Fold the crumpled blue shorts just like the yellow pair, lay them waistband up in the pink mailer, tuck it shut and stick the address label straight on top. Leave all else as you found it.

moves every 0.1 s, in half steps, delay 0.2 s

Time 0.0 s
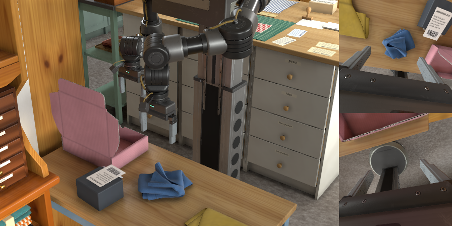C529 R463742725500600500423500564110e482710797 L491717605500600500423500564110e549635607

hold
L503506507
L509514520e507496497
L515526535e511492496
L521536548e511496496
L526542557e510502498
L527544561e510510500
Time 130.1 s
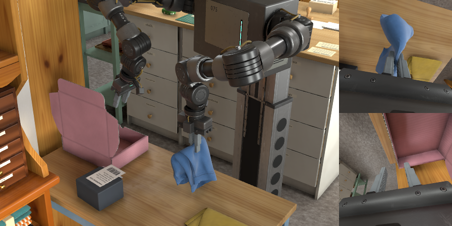C529 R451740705470593523438500421041e439633717 L523741621503600497578496438009e552645579

L520474487e529474484
L520474487502500500500e528474488
L520474487502500502500
L520474487
L520476485
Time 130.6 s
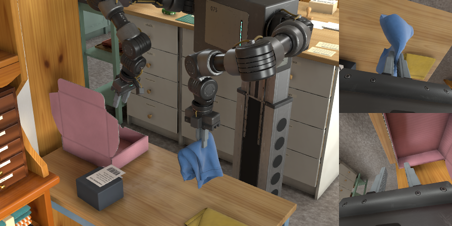C529 R451740705470593523438500421041e439633717 L527735618502600498578497438009e560639575

L520476485502500500500
L523480483e534474491
L525484482e534468491
L527488482e534472491
L529490482
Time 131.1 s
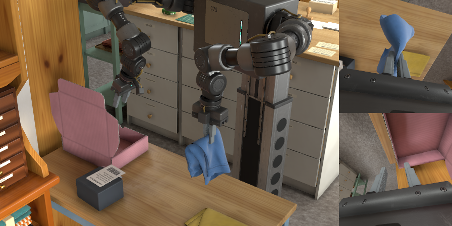C529 R451740705470593523438500421041e439633717 L533728614500600500578499438009e569634572

L529492482
L529492480
L531492480
L531492480
L531490482
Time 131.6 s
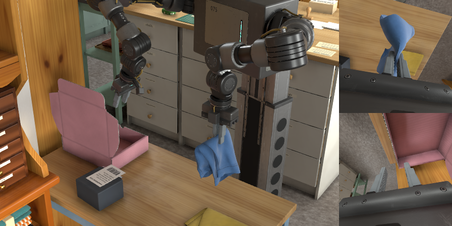C529 R451740705470593523438500421041e439633717 L541725609501600500578499438009e579630569

L529490482
L529492482
L531492482
L531490482
L524492486
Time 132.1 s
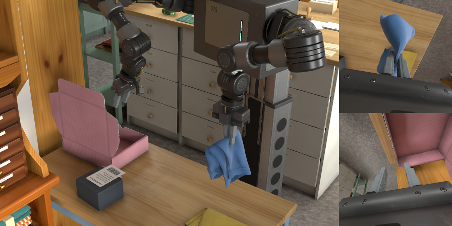C529 R451740705470593523438500421041e439633717 L548723604500600500578500438009e590630567

L516494488
L509496493
L502498498
hold
hold
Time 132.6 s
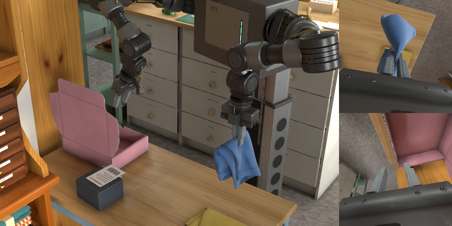C529 R451740705470593523438500421041e439633717 L555722600501600500578499438009e599630566

hold
hold
hold
hold
hold
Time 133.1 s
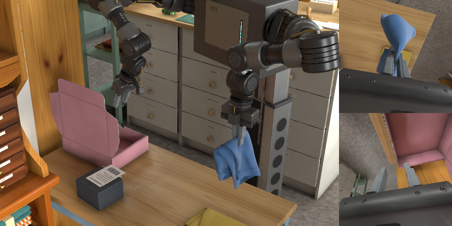C529 R451740705470593523438500421041e439633717 L555722601501600500578499438009e599630566

R507508497498500498490
R511518494495500495500
R516528490491500491500
R520534487492500489500
R522540485490500486500
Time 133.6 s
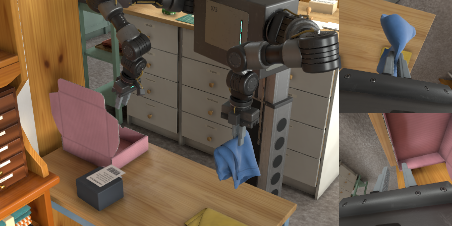C529 R452742704472594521438499421031e439635717 L555722600501600500578499438009e599630566

R523540483490500486500
R524540486490500486500e487546522
R524538487490498488500e486552526
R518542491e491552517
R509542491e498542498
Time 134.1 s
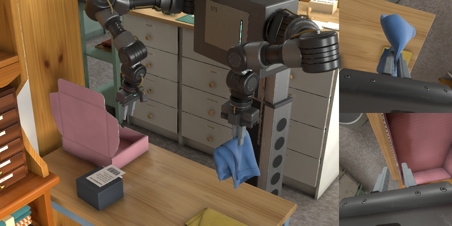C529 R458753700484598513438500421031e436644721 L555722600501600500578499438009e599630566

R505536495
R503526496
R502512498
hold
hold
